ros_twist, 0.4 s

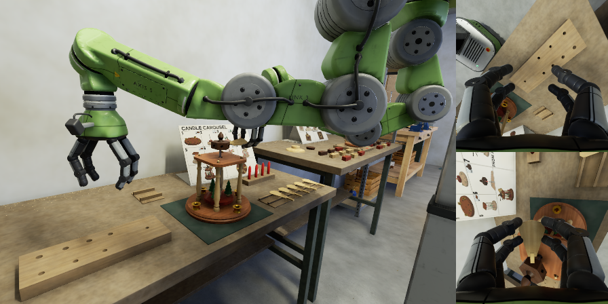R 500 2 1009, 48 -1 -88, -88 0 -48, 29, tips 19 -23 146, 18 23 146, -18 24 146, -18 -24 146. L 431 505 980, 0 -1 -100, 74 67 0, 63, tips 19 39 146, 18 -39 147, -18 -39 147, -18 38 146. Base. Camera -91 635 1160, 71 -67 -22, -68 -74 5

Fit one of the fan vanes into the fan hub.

right_twist: {linear: {x: 0.000, y: 0.011, z: 0.000}, angular: {x: 0.00, y: 0.00, z: 0.00}}
right_gripper: {position: 0.015}
right_thumb: {thumb_x: 0.000, thumb_y: -0.003, thumb_z: 0.001}
right_index: {index_x: 0.000, index_y: 0.000, index_z: 0.000}
right_middle: {middle_x: 0.000, middle_y: 0.000, middle_z: 0.000}
right_ring: {ring_x: 0.000, ring_y: 0.000, ring_z: 0.000}
left_twist: {linear: {x: 0.000, y: 0.000, z: 0.000}, angular: {x: 0.00, y: 0.00, z: 0.00}}
left_gripper: {position: 0.062}
left_thumb: {thumb_x: 0.000, thumb_y: 0.000, thumb_z: 0.000}
left_index: {index_x: 0.000, index_y: 0.000, index_z: 0.000}
left_middle: {middle_x: 0.000, middle_y: 0.000, middle_z: 0.000}
left_ring: {ring_x: 0.000, ring_y: 0.000, ring_z: 0.000}
cmd_vel: {linear: {x: 0.000, y: 0.000}, angular: {z: 0.000}}
